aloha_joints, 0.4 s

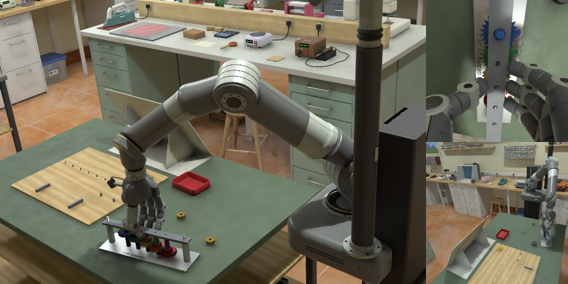R joints -56 42 -36 93 12 64 68, 567 302 94, 0 0 -100, 25 -97 0, 22, tips 0 -24 175, 30 21 178, 0 21 178, -30 21 178. Torso joints 782. Base. Camera -591 1182 1042, 63 -65 -43, -74 -66 -8
[-0.982, 0.737, -0.626, 1.624, 0.202, 1.113, 1.192, 0.15, 0.000, -0.024, 0.175, 0.030, 0.021, 0.178, 0.000, 0.021, 0.178, -0.030, 0.021, 0.178, 0.782, 0.000, 0.000, 0.000]

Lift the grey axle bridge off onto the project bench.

[-0.994, 0.692, -0.648, 1.610, 0.151, 1.177, 1.197, 0.04, 0.000, -0.007, 0.169, 0.030, 0.012, 0.175, 0.000, 0.012, 0.175, -0.030, 0.010, 0.175, 0.782, 0.000, 0.000, 0.000]
